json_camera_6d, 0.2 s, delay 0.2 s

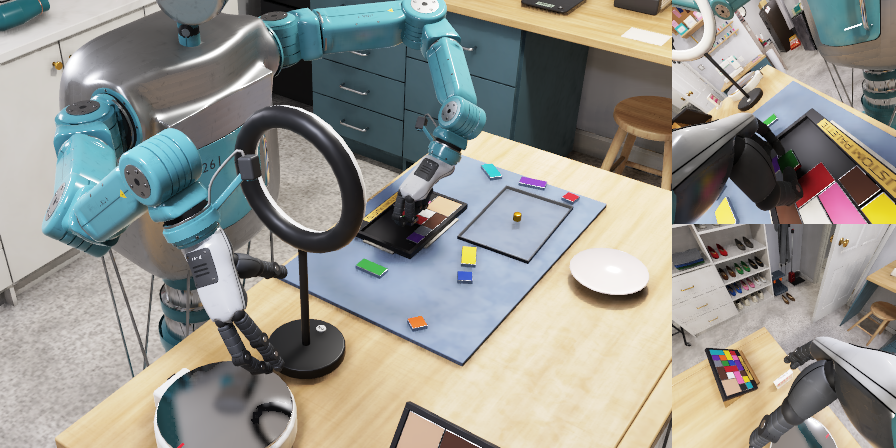R -71 108 1045, 57 43 70, -5 87 -49, 96, tips 15 -12 123, 21 106 124, 4 106 125. L 143 -6 1725, -9 78 62, 62 -45 65, 13, tips 18 -27 107, 17 -65 108, 6 -45 62. Base. Camera 1010, -1 -82 -57
{"right": {"position": [-0.071, 0.108, 1.045], "rotation": [0.819, -0.249, -0.516, -0.045, 0.870, -0.491], "gripper": 0.096, "thumb": [0.015, -0.012, 0.123], "index": [0.021, 0.106, 0.124], "middle": [0.004, 0.106, 0.125]}, "left": {"position": [0.143, -0.006, 1.725], "rotation": [-0.784, -0.438, 0.440, 0.615, -0.449, 0.648], "gripper": 0.013, "thumb": [0.018, -0.027, 0.107], "index": [0.017, -0.065, 0.108], "middle": [0.006, -0.045, 0.062]}, "base": [0.000, 0.000, 0.000]}

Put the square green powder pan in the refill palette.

{"right": {"position": [-0.071, 0.108, 1.045], "rotation": [0.819, -0.249, -0.516, -0.045, 0.870, -0.491], "gripper": 0.096, "thumb": [0.015, -0.012, 0.123], "index": [0.021, 0.106, 0.124], "middle": [0.004, 0.106, 0.125]}, "left": {"position": [0.143, -0.004, 1.726], "rotation": [-0.784, -0.436, 0.442, 0.615, -0.453, 0.645], "gripper": 0.000, "thumb": [0.018, -0.033, 0.105], "index": [0.019, -0.059, 0.106], "middle": [0.006, -0.045, 0.062]}, "base": [0.000, 0.000, 0.000]}
